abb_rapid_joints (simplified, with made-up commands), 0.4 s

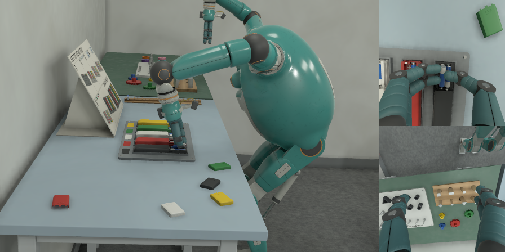R joints -40 94 104 121 -60 115 126, 283 -421 230, 0 0 -100, 0 100 0, 126, tips 0 -75 146, 12 74 147, -12 74 147. L joints 103 108 -96 74 -71 90 81, 368 635 29, -29 -2 -96, -7 100 0, 4, tips 0 12 129, 12 -9 131, -12 -9 131. Torso joints 357. Base. Camera 347 2093 537, 0 -96 -29, -100 -2 6
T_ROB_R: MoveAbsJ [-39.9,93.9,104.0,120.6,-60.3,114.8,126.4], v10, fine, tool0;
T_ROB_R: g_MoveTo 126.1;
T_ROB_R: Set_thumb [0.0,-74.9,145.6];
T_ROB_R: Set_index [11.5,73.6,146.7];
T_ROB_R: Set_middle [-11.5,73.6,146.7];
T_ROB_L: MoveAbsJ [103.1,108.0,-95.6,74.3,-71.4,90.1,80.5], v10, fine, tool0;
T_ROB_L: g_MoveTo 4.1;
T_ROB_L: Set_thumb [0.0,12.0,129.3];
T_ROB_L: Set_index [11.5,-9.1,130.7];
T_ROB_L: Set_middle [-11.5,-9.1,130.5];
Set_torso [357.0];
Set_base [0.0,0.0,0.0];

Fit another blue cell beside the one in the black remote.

T_ROB_L: MoveAbsJ [103.0,107.3,-95.5,73.6,-71.3,90.2,80.5], v20, fine, tool0;
T_ROB_L: g_MoveTo 0.0;
T_ROB_L: Set_thumb [0.0,6.1,125.7];
T_ROB_L: Set_index [11.5,-5.0,128.5];
T_ROB_L: Set_middle [-11.5,-5.0,128.2];
Set_base [-0.1,0.2,0.0];
